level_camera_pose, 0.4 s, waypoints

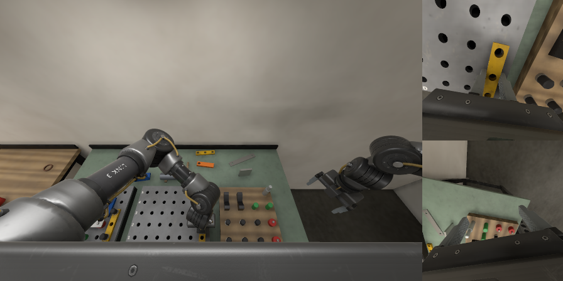R 450 586 183, 0 100 0, 42 0 -91, 110. L -40 748 106, -1 100 0, 100 1 0, 28. Base. Head 0 51. Camera 812, 0 78 63, 100 0 0
R613646296500600500542500409110 L490687276499600500600501500028 B500500500 E500500

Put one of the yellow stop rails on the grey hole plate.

R612646296 L490688277499600500600501500014
